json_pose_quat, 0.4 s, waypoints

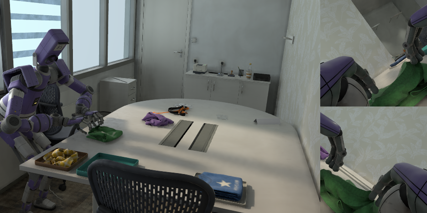R 486 -55 50, 65 24 -72, 67 25 69, 31, tips 15 23 124, 21 70 125, 4 66 125, -12 68 121. L 491 74 50, 65 -24 -72, -68 24 -69, 30, tips 15 -25 125, 21 -70 125, 4 -69 125, -12 -69 122. Base. Camera 1519 -1871 782, -28 93 -26, 95 30 6
{"right": {"position": [0.486, -0.055, 0.050], "rotation": [0.215, 0.530, 0.761, 0.307], "gripper": 0.031, "thumb": [0.015, 0.023, 0.124], "index": [0.021, 0.070, 0.125], "middle": [0.004, 0.066, 0.125], "ring": [-0.012, 0.068, 0.121]}, "left": {"position": [0.491, 0.074, 0.050], "rotation": [0.214, -0.534, 0.758, -0.307], "gripper": 0.030, "thumb": [0.015, -0.025, 0.125], "index": [0.021, -0.070, 0.125], "middle": [0.004, -0.069, 0.125], "ring": [-0.012, -0.069, 0.122]}, "base": [0.000, 0.000, 0.000]}

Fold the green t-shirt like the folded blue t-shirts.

{"right": {"position": [0.451, -0.070, 0.090], "rotation": [0.083, 0.514, 0.844, 0.132], "gripper": 0.029, "thumb": [0.015, 0.025, 0.124], "index": [0.021, 0.069, 0.125], "middle": [0.004, 0.069, 0.125], "ring": [-0.012, 0.069, 0.121]}, "left": {"position": [0.453, 0.090, 0.090], "rotation": [0.085, -0.544, 0.824, -0.132], "gripper": 0.029, "thumb": [0.015, -0.024, 0.124], "index": [0.021, -0.069, 0.125]}}
